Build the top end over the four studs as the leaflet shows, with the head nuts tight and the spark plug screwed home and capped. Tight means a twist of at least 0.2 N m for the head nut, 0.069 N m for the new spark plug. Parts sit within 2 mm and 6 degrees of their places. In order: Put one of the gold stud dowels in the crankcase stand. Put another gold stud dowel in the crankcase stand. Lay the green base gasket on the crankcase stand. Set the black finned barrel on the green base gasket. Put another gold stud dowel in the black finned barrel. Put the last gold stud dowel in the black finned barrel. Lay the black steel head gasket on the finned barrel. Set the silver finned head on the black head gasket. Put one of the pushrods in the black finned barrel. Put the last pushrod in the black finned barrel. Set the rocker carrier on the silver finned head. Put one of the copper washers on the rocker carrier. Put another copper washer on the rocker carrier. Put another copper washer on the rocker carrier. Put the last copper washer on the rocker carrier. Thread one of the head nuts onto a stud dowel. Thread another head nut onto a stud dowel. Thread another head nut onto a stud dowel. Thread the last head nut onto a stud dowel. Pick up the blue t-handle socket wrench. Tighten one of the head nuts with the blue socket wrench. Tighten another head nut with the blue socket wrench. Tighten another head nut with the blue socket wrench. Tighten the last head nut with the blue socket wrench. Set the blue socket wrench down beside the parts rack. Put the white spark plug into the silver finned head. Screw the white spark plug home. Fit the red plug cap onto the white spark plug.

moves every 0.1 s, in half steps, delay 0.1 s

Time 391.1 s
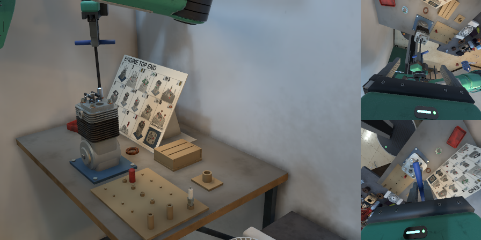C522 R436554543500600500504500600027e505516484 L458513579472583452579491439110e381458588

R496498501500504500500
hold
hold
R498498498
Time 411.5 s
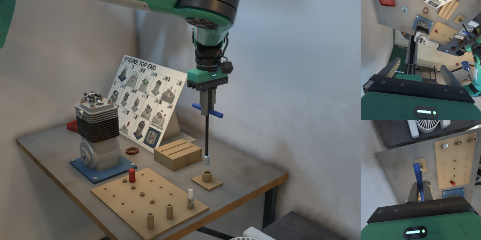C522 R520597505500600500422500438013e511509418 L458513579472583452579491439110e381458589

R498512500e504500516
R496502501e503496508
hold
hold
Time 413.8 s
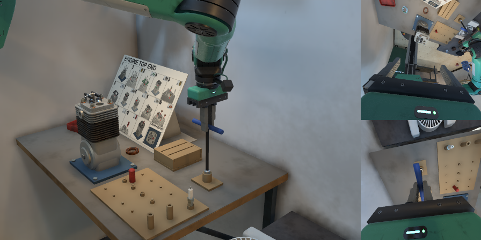C522 R519609504501600500422501437013e511512421 L458513579472583452579491439110e381458589

R498504500
R498502500
R496496499
hold
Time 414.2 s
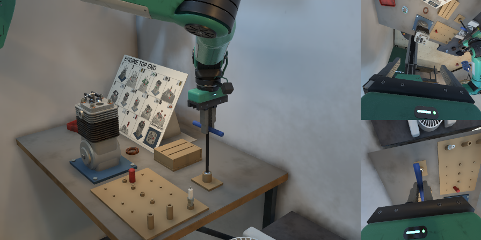C522 R519610504501600500422501437013e511513421 L458513578472583452579491439110e381458589

R498496500
hold
hold
hold
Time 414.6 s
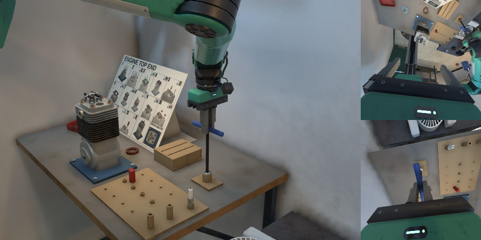C522 R519610504501600500422501437013e511513421 L458513579472583452579491439110e381458589

R496498499500500500517
hold
hold
hold
hold
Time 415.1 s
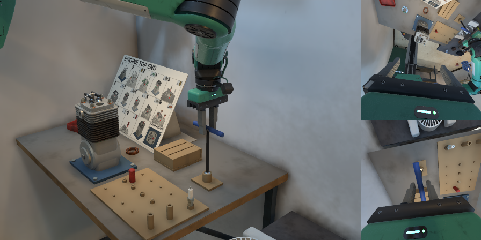C522 R519610504501600500422500437030e511513421 L458513579472583452579491439110e381458589

hold
hold
hold
hold
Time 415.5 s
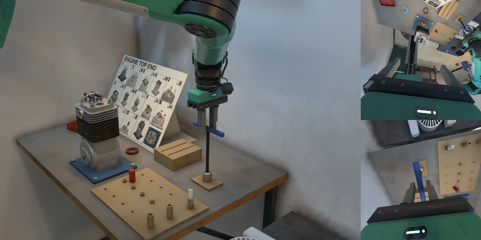C522 R519610504501600500422500437030e511513421 L458513579472583452579491439110e381458589

hold
hold
hold
hold
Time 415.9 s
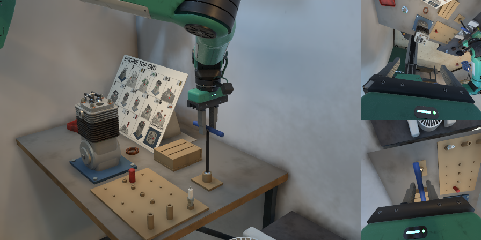C522 R519610504501600500422500437030e511513421 L458513579472583452579491439110e381458589

hold
R498486500
R498472500
R498452498
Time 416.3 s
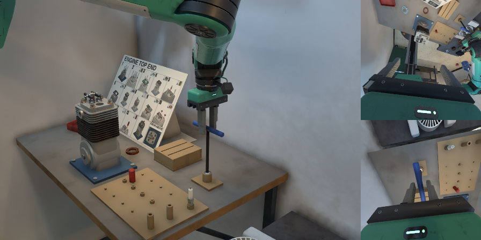C522 R519609504501600500422500437030e511513421 L458513579472583452579491439110e381458589

R495440493500494500495
R489456481500484500500
R483482466500472500500
R479508452500458500500
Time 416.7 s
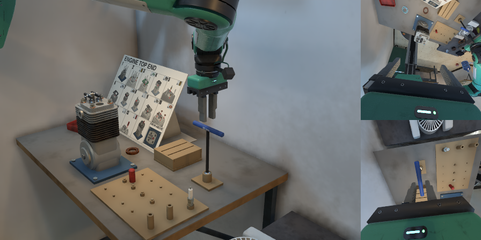C522 R519599503501600500426501433025e511509416 L458513579472583452579491439110e381458589

R475526441500448500500
R472536429500440500500
R471538421498434500500
R470540419498432500500
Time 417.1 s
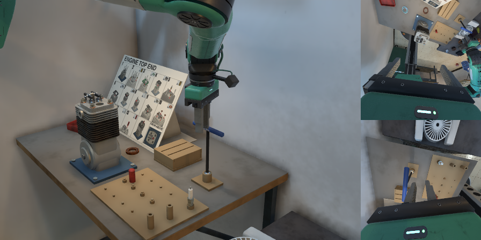C522 R514604490501600500456501410025e508506407 L458513578472583452579491439110e381458589

R469544424500434502500
R474556433500444502500
R479566448500456500500
R486574470500472500500
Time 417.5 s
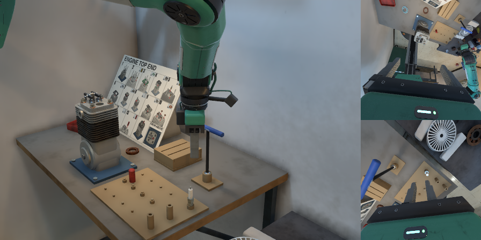C522 R508615474500600500502500400025e504504399 L458513578472583452579491439110e381458589

R490572487500488500500e510530531
R493554497500496500500e510524531
R496530501
R496512499
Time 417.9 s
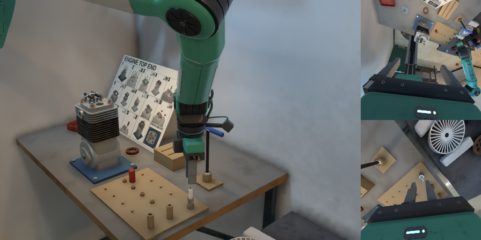C522 R506630470500600500516500401025e506509403 L458513579472583452579491439110e381458589

hold
hold
hold
R500498500
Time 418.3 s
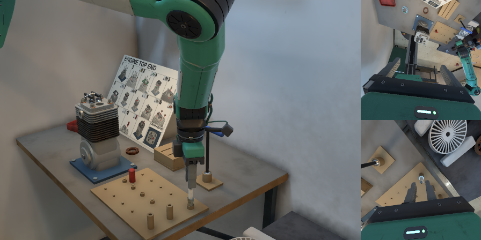C522 R506632470500600500516500401025e506510404 L458513578472583452579491439110e381458589

hold
hold
hold
R495504497
R495514497500500498500
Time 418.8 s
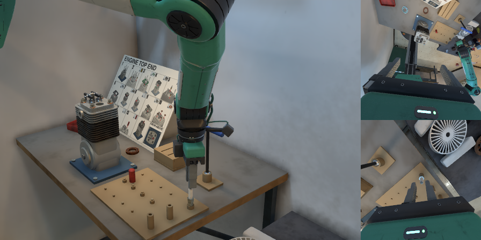C522 R506632470500600500515500401025e506510404 L458513578472583452579491439110e381458589

R497520496
R498522498
R498522498
R498518498
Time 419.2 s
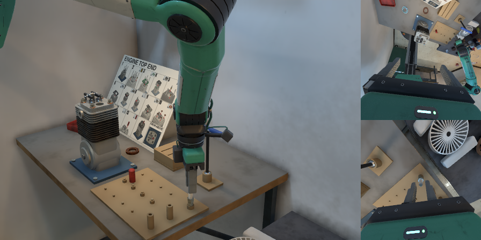C522 R506636469500600500516500401025e506512406 L458513579472583452579491439110e381458589

R498508498
hold
hold
R496498501500500500483
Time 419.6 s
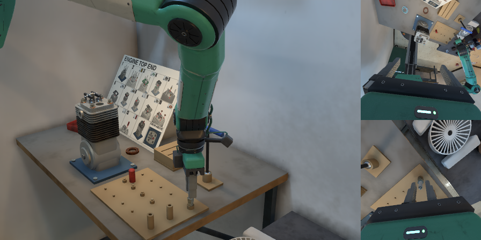C522 R506639469500600500515500401025e506514407 L458513578472583452579491439110e381458589

hold
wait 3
R498498498500500500497
hold
hold
